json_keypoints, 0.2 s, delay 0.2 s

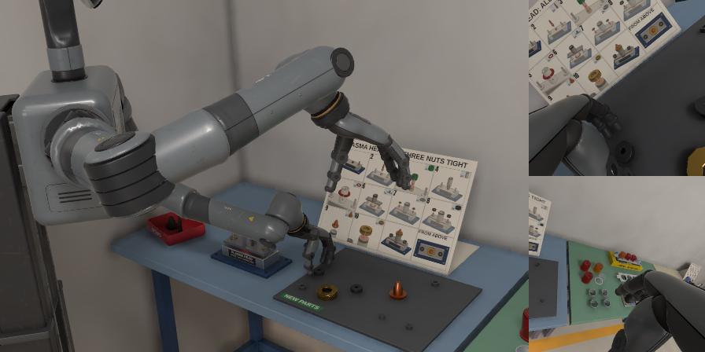R 543 -269 439, 0 0 -100, 100 0 0, 96, tips 17 -13 122, 29 106 123, 6 107 125, -18 107 121. L 561 196 29, 0 0 -100, -77 -64 0, 52, tips 17 -12 123, 27 -81 125, 6 -80 124, -13 -41 66. Camera 230 -1270 853, 13 93 -35, 98 -16 -7
{"right": {"points": [543.0, -269.3, 559.4, 484.9, -269.3, 439.4, 600.9, -269.3, 439.4], "thumb": [16.8, -12.7, 121.9], "index": [29.1, 106.0, 123.5], "middle": [5.6, 107.0, 124.6], "ring": [-18.0, 106.8, 121.1]}, "left": {"points": [561.3, 195.8, 148.6, 533.9, 172.9, 28.6, 588.8, 219.0, 28.7], "thumb": [16.6, -12.5, 123.4], "index": [26.7, -80.9, 124.6], "middle": [5.6, -80.5, 124.1], "ring": [-13.1, -40.6, 66.3]}}

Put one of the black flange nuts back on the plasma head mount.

{"right": {"points": [543.2, -269.5, 559.3, 485.1, -269.5, 439.3, 601.1, -269.3, 439.3]}, "left": {"points": [561.4, 195.7, 136.6, 534.2, 172.9, 16.6, 588.8, 218.7, 16.7], "thumb": [16.7, -11.8, 123.4], "index": [27.0, -80.4, 124.6], "middle": [5.6, -79.8, 124.1], "ring": [-13.3, -40.5, 65.6]}}
